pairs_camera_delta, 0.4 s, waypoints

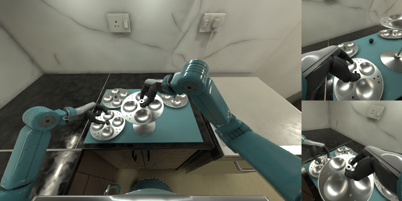R -33 4 416, -47 70 53, -34 -70 63, 8, tips 16 29 124, 16 59 125, 7 45 63. L -234 86 508, 50 58 64, 1 74 -67, 24, tips 15 -19 124, 16 -74 125, 6 -43 74. Base. Head 0 48. Camera 510, 0 -67 -74

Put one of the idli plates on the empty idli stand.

R: position x=+0 y=+48 z=+53 rotation rx=+0.0 ry=+0.4 rz=+0.4 grip=-8 thumb thumb_x=+2 thumb_y=+14 thumb_z=-4 index index_x=+2 index_y=-14 index_z=-5 middle middle_x=+0 middle_y=+0 middle_z=+0 | L: position x=+0 y=+0 z=+0 thumb thumb_x=+0 thumb_y=+0 thumb_z=+0 index index_x=+0 index_y=+0 index_z=+0 middle middle_x=+0 middle_y=+0 middle_z=+0
